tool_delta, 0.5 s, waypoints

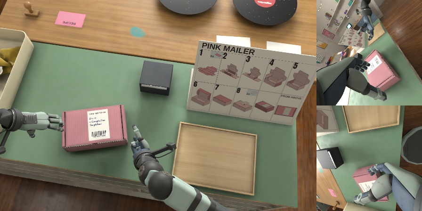R -66 921 284, -39 15 91, 3 99 -14, 70, tips 12 -2 105, 20 81 105, 5 81 106, -8 34 56. L -353 906 286, 0 100 1, -96 1 -27, 79, tips 13 6 104, 18 -85 105, 3 -85 105, -11 -85 103. Base. Camera 1100, 1 92 38, 100 -1 0

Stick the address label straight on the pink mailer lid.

R554482498509505498510t500492499i500508499m500509500r500500501 L489548492500500500502t500504499i500496499m500495500r500495500 B500500500
